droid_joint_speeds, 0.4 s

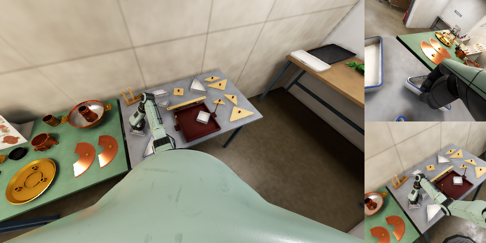R joints -21 32 66 37 -103 -94, 549 303 849, 0 0 -100, -52 85 0, 0, tips 19 47 148, 27 63 150, 11 63 149, -13 50 70. Torso joints 680. Base. Camera 99 -1 1646, 54 -1 -84, -1 -100 0

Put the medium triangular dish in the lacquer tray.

[0.02, 0.02, 0.26, 0.05, -0.22, 0.18, 1.00, 0.000, 0.000, 0.000, 0.000, 0.000, 0.000, 0.000, 0.000, 0.000, 0.000, 0.005, -0.001, 0.000, 0.000, 0.000, 0.000]
